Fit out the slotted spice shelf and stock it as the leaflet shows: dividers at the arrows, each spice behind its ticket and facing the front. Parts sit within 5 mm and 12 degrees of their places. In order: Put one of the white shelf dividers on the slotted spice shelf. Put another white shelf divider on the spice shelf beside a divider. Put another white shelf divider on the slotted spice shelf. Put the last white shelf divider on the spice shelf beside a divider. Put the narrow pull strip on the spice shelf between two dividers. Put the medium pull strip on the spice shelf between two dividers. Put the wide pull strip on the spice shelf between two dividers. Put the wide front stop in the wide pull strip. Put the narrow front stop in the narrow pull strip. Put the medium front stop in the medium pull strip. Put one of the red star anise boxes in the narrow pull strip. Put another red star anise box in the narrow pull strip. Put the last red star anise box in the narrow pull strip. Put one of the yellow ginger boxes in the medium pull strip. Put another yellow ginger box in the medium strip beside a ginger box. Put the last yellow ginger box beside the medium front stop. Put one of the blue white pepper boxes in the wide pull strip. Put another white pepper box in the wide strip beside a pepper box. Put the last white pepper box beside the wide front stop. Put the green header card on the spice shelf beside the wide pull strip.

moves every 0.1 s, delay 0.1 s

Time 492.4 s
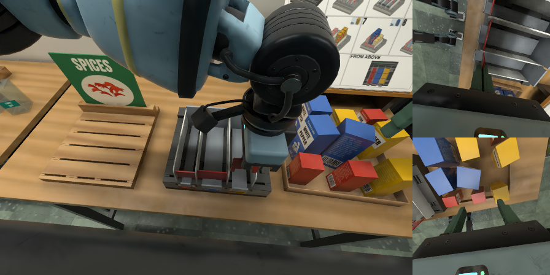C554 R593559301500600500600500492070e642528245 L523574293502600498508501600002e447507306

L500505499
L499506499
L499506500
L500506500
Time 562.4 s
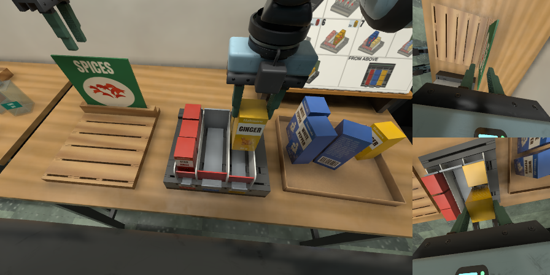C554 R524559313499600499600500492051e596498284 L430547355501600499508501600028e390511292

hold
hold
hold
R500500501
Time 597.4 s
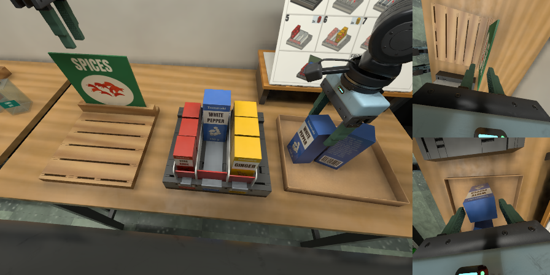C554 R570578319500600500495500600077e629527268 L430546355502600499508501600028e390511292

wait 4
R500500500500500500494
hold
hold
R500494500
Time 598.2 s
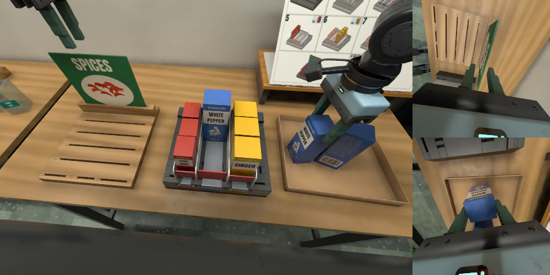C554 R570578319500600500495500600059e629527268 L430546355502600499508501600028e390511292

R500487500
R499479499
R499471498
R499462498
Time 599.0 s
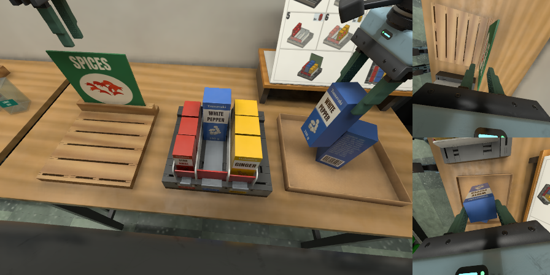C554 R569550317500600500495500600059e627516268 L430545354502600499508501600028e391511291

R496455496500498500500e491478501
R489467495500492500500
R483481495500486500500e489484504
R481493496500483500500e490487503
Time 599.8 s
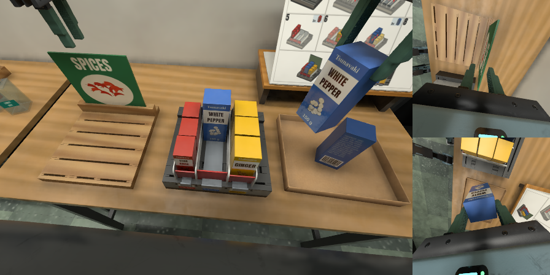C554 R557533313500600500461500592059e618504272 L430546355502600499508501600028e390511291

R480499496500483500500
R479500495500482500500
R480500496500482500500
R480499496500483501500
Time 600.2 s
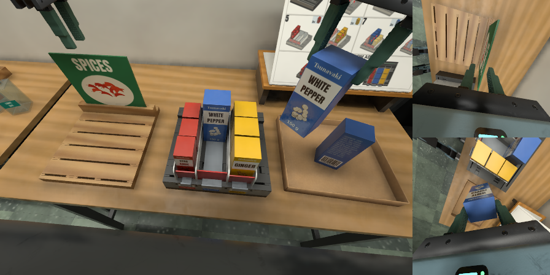C554 R548534311500600500437500578059e613504276 L430546355502600499508501600028e390511292

R480499496500483501500
R480499496500482500500e486497508
R480499496500482500500
R480499495500483500500
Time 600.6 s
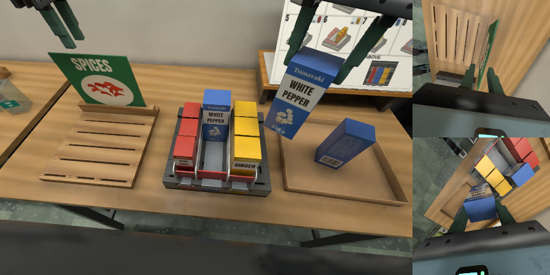C554 R540533310500600500419500558059e607503280 L430546355501600499508501600028e390511291

R479500496500483500500e485492505
R475500498500482500500e481487504
R470499500500483500500
R466499501500483500500
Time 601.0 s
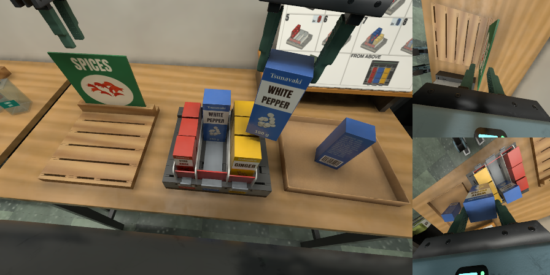C554 R529533308500600499406500534059e600500283 L430546355501600499508501600028e390511292

R464500503500484500500e469497512
R469500503501487500500
R475499502501490501500
R481500501500494501500
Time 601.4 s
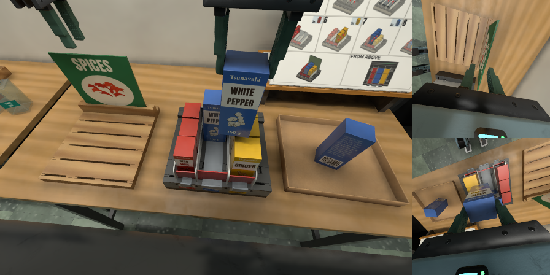C554 R515533310500600500401500513059e587499288 L430546355502600499508501600028e391511292

R485501502
R487503502500499500500
R490506500
R495509500
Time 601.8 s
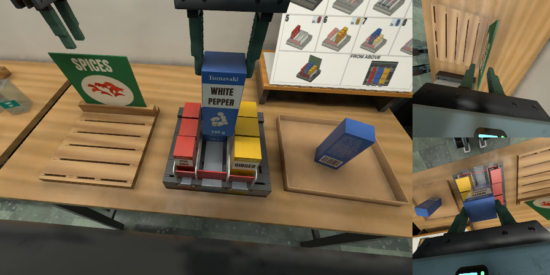C554 R508534310500600500400500508059e581500290 L430546355502600499508501600028e390511292

R499511500e501502501
R501515502
R501519504
R501523505
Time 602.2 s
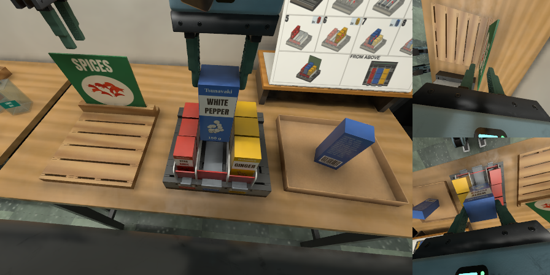C554 R508541311500600500400500508059e580502291 L430546355502600499508501600028e390511292

R500525505
R499520504
R499513503e500504501
R500506501
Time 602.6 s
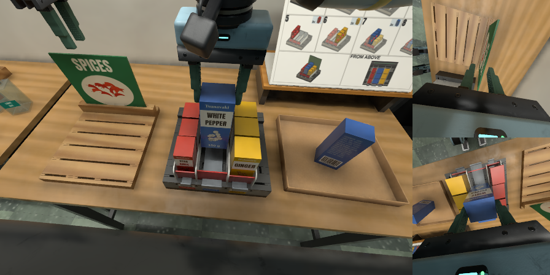C554 R508550313500600500400500508059e581507293 L430546355502600499508501600028e390511291

hold
R500499500
hold
hold
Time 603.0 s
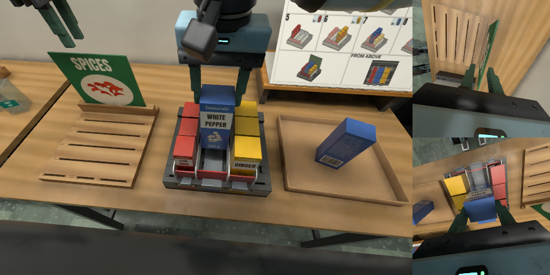C554 R508551313500600500400500508059e581507293 L430546355502600499508501600028e390511291

hold
R500499501
R500500503
R500501505
R500501505500500499500
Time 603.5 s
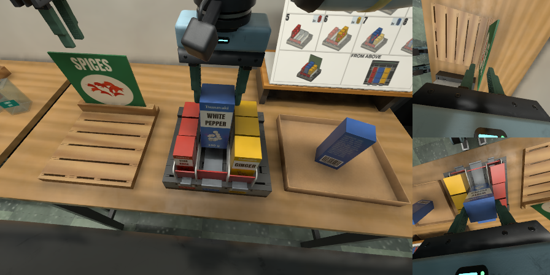C554 R508551314500600500400500508059e581507293 L430546355502600499508501600028e390511291

R500500503
R500501501
R500503500
R501505500
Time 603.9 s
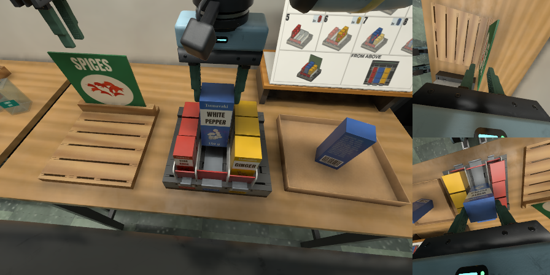C554 R508551315501600500400501508059e580507294 L430546355502600499508501600028e391511291

R501505500
R500505499
R499505499
R500505500
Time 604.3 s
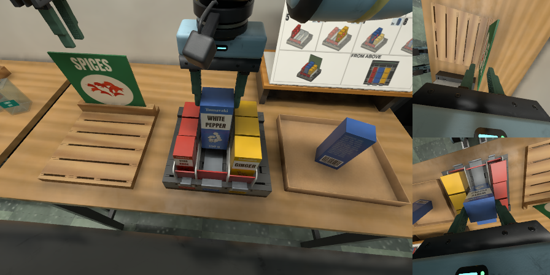C554 R508554315501600500400501508059e581509294 L430546355502600499508501600028e390511291

R500505500
R500505500
R500506500
R500506500
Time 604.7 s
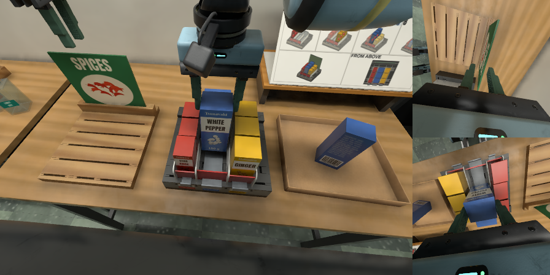C554 R508556315501600500400501508059e581510294 L430546355502600499508501600028e390511291

R500505500
R500504500
R500505500
R500505500
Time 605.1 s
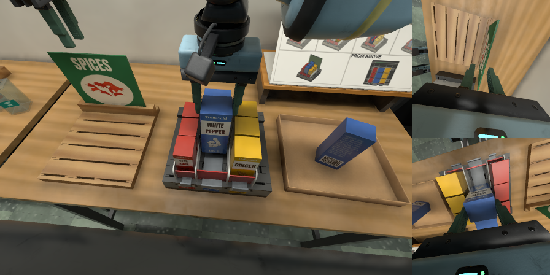C554 R508559315501600500400501508059e581511295 L430546355502600499508501600028e390511291

R500505500
R500505500
R500505500
R501505500e501500500
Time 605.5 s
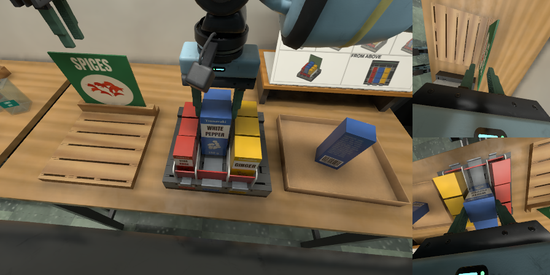C554 R508561315501600500400501508059e582513295 L430546355502600499508501600028e391511291

R501505500
R500505500
R500506500
R499505500
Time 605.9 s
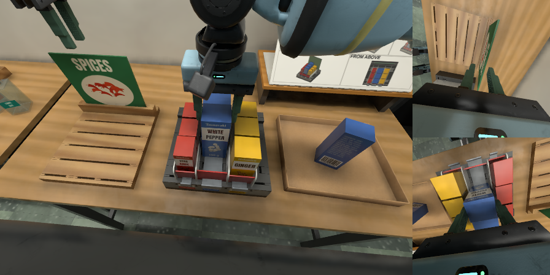C554 R508565315501600500400501508059e582514296 L430546355502600499508501600028e390511292

R500504500
R500502500
R500499500
hold
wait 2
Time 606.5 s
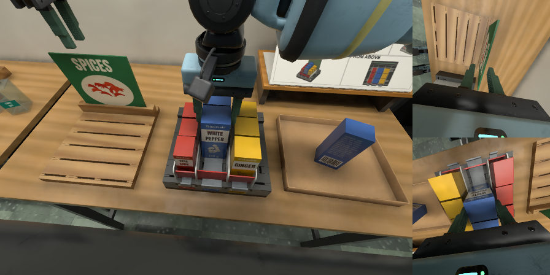C554 R508566315501600500400501508059e582515296 L430546355502600499508501600028e390511292

hold
hold
R500500500500500500514
R500500500500500500510
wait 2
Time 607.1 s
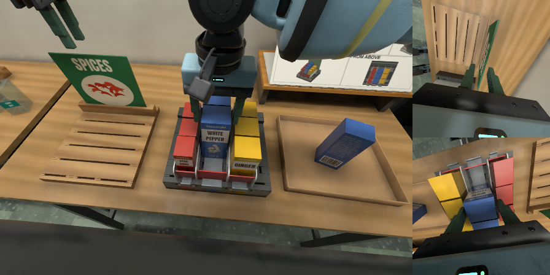C554 R508566315501600500400501508069e582515296 L430546355502600499508501600028e390511292

hold
R500495500
R500489500
R500484499
R500481499
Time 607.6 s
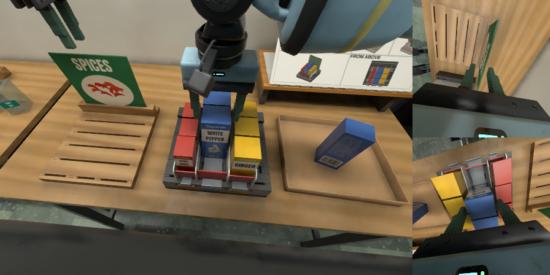C554 R508562315501600500400501508069e582514296 L430546355502600499508501600028e390511292

R501482500
R500487500
R500494500
hold
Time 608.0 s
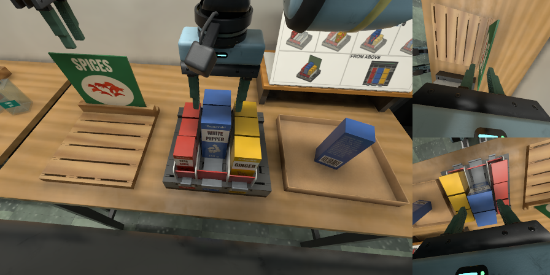C554 R508556315501600500400501508069e581511295 L430546355502600499508501600028e390511292

hold
R505500500500501500500
R512500500500502500505
R521500500500503500500e520499494
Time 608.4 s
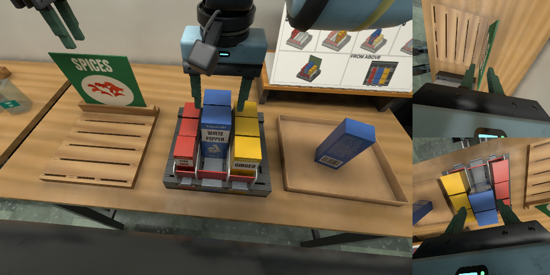C554 R510556315501600500400501509069e582511294 L430546355502600499508501600028e391511292

R529499500500504500500
R538499500500505500500
R545500500500506500500e540503485
R548501500500506500500
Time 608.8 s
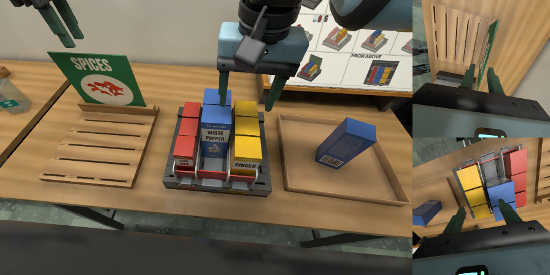C554 R524555315500600500401500516074e593511291 L430546355502600499508501600028e391511291

R549500500500506500500
R550500499499507500500e538505477
R550500499499507500505
R550500500500507500500
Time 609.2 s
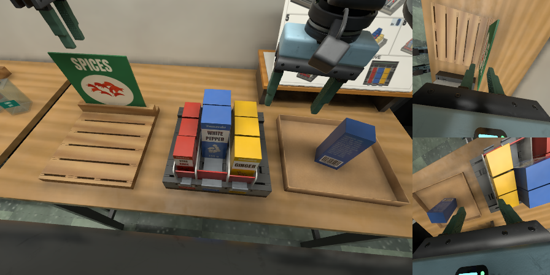C554 R546555315500600499403500526076e611513282 L430546355502600499508501600028e390511291

R550500501500506500500e531506473
R550499500500506499500
R549499500500507499500
R549500500500507500500
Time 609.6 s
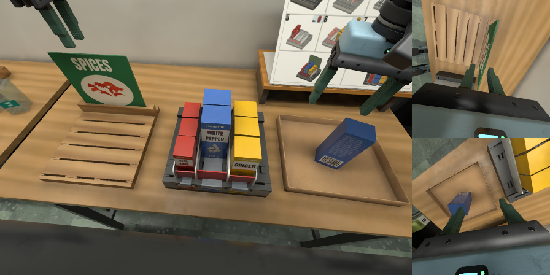C554 R568555314500600500406500535079e626516270 L430546355502600499508501600028e390511291

R549503499500506500500
R541512499500505499500e517509476
R530522501500504499500
R516530501
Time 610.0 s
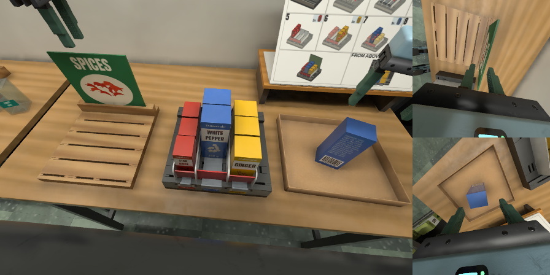C554 R587558314500600500410500544079e635520258 L430545354502600499508501600028e390510291

R505533500500501500500
R500531499
R500526500
R500520500e501504498
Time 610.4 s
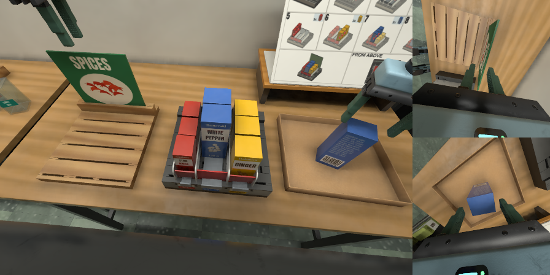C554 R590571314500600499411500545079e637526255 L430545354502600499508501600028e391510291

R500514500 Le499497499
R500506500e500501499
Le499497499
Re500504500
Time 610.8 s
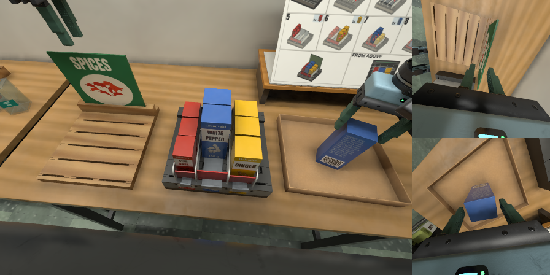C554 R590576314500600499411500545079e638525254 L429545354501600499508501600028e391509291

R499498501501500500475 Le499495499
R500503499e500505501
Le499496499
Re500505501
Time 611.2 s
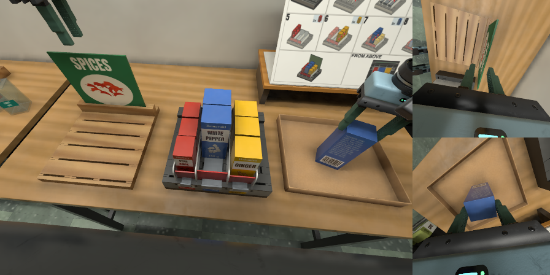C554 R590576314500600500411500545059e638526254 L430545354502600499508501600028e391510291

Le500497499
R501502498499500500494
R500501499
hold
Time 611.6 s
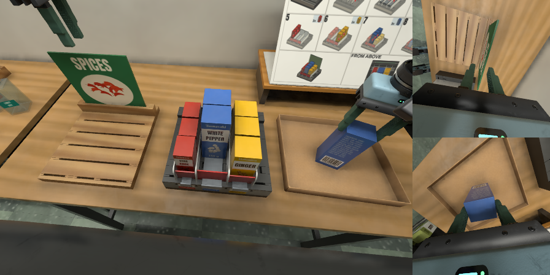C554 R590577314500600500411500545059e638527254 L430545355502600499508501600028e391510291

hold
hold
Re500509501
Re500515502 Le500500500
Re500517502
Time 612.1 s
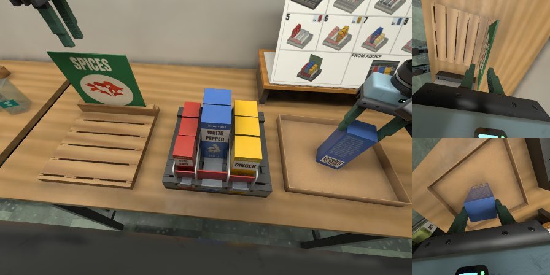C554 R590575314500600500411500545059e638527254 L430544354502600499508501600028e391510291

Re499514502
Re499517503
Re499516503
R500501500e498516502
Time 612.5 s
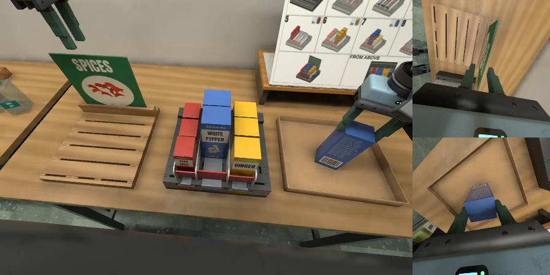C554 R590577314500600500411500545059e638536256 L430546355502600499508501600028e390511291

Re497516502
R500500500e498514502
R500496500
R500489500
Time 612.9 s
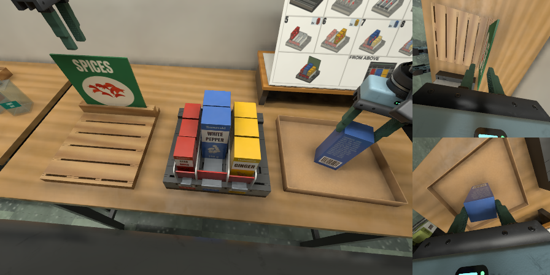C554 R590578315500600500411500545059e637543257 L430547355501600499508501600028e390511292

R499478500500501500500e499487503
R497473499500503500500e499480503
R494475498500508500500e499479503
R491482497500514500500e499483503
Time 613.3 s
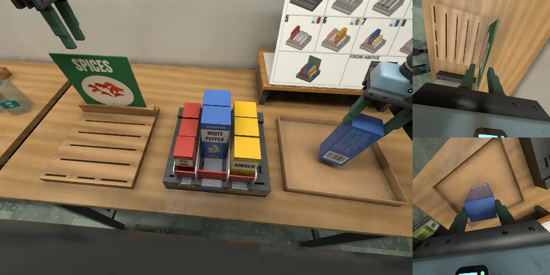C554 R589570315500600500412500547059e636539259 L430547355502600499508501600028e390511292

R490485496500517500500
R490486495500518500500
R489487495500518500500
R489487495500519500500
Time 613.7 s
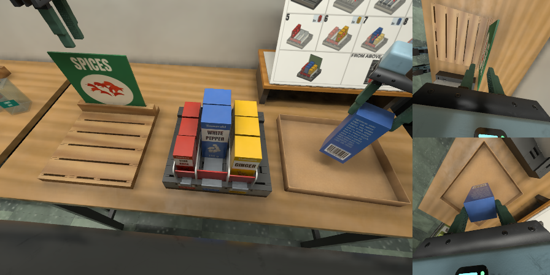C554 R585562312500600500425500567059e635533260 L430546354502600499508501600028e391510291

R489487495500519500500
R489488496500518500500
R489488496500518500500
R489487496500518500500
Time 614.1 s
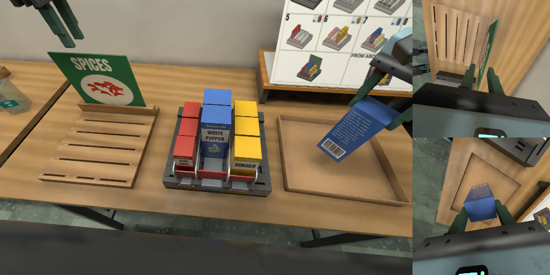C554 R580557310500600500447500585059e633530263 L430546355502600499508501600028e391510291

R489487495500518500500
R489487495500518500500
R489487495500519500500
R489487495500519500500
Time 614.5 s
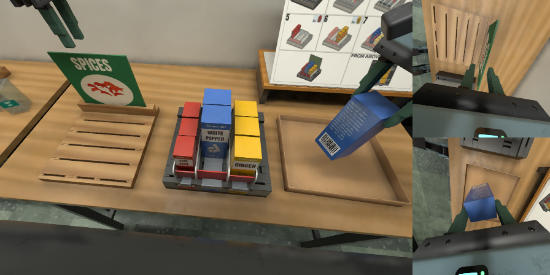C554 R575551308500600500473500596059e631527265 L430546355502600499508501600028e391510291

R489488496500518500500
R489487496500518500500
R488487495500518500500
R488487495500518500500
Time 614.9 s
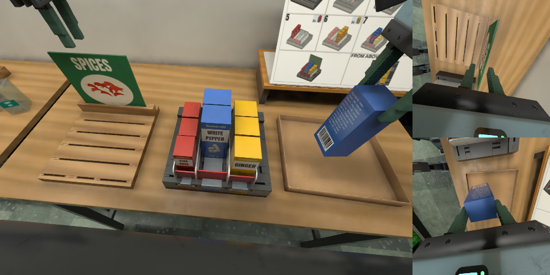C554 R570546306500600500502500600059e629524268 L430546355501600499508501600028e390510291

R488487495500518500500
R489487495500519501500
R489488496500519501500e494487502
R489487496500518500500
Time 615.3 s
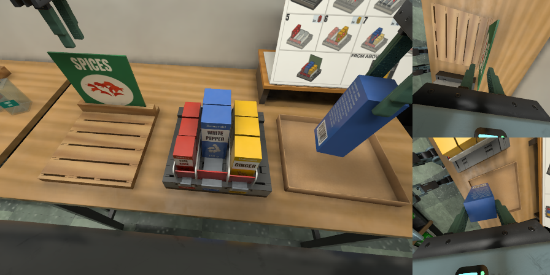C554 R565540304500600500530500595059e626519270 L430546355502600499508501600028e391510291

R489487495500518500500
R488488495500518500500
R486491495499518500500
R483492496500519500500
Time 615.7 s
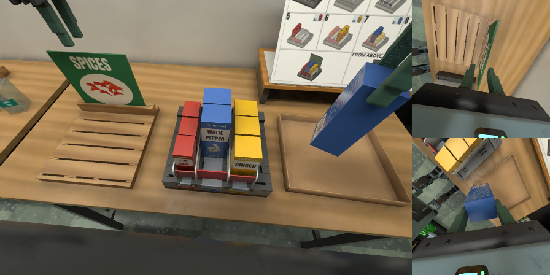C554 R560534302500600500555500583059e623513271 L430545354502600499508501600028e391510291

R479495496500519500500
R476498496500518500500
R474500496500518500500
R474500496500518500500
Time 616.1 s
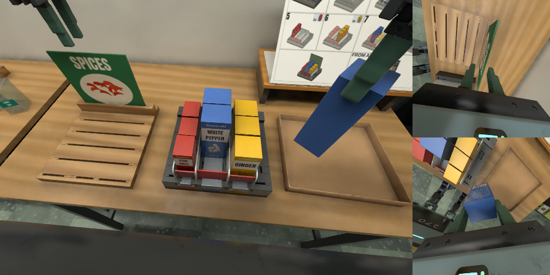C554 R551532300500600500577500564059e617508275 L430545354501600499508501600028e391510291

R474499496500518501500e484486507
R475499497500519501500
R475499497500519500500
R474500496500518500500
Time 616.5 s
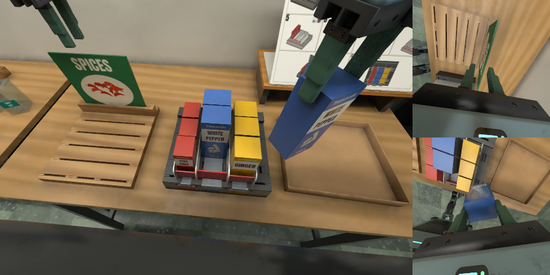C554 R539533299500600500592500540059e610504279 L430546355502600499508501600028e391510291

R474500496500518500500
R473500496500518500500
R468499498500517500500
R464499501500516500500
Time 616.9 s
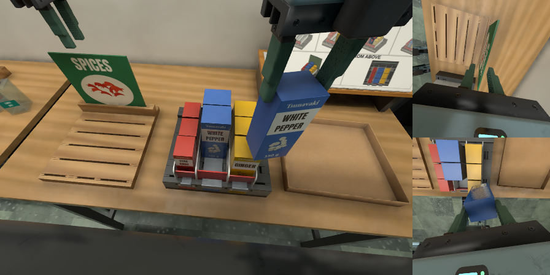C554 R528533298500600500599500513059e601499282 L430546355501600499508501600028e390511291

R466499502500513500500
R471500502500509501500
R477499502500505501500
R483499501
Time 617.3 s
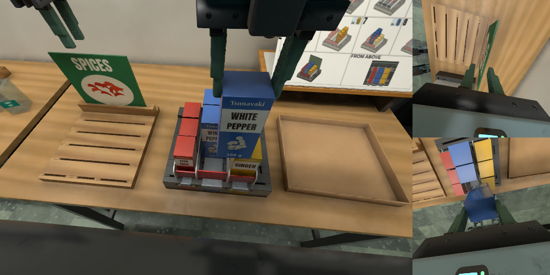C554 R513533299500600500600500493059e588495285 L430546355502600499508501600028e391511291

R487503501
R490507501
R495509500
R499510501
